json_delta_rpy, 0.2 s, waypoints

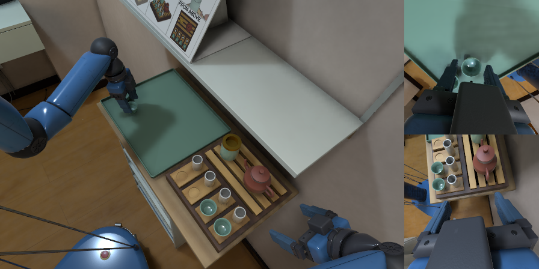R 619 -188 164, -10 64 -76, 99 16 0, 94. L 413 424 52, 14 -10 -99, -60 -80 0, 57. Base. Camera 326 -234 778, 29 48 -83, 89 -45 5

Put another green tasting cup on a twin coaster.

{"right": {"position": {"x": -0.1, "y": 0.0, "z": 0.1}}, "left": {"position": {"x": -1.1, "y": -0.3, "z": -7.9}}, "base": {"forward": -0.2, "left": 0.0, "turn_left": 0.0}}
